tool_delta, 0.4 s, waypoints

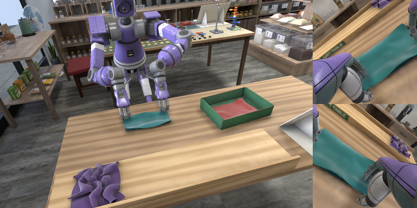R -204 622 829, -2 100 8, 22 9 -97, 40, tips 15 20 124, 21 74 125, 4 74 125, -13 74 122. L -21 622 874, -2 100 9, -22 -9 97, 40, tips 15 -19 124, 21 -75 125, 4 -74 125, -13 -74 122. Base. Camera 658, -4 57 82, 100 7 0

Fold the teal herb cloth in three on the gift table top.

R500495520500500500501t500500500i500500500m500500500r500500500 L500505520500500500501t500500500i500500500m500500500r500500500
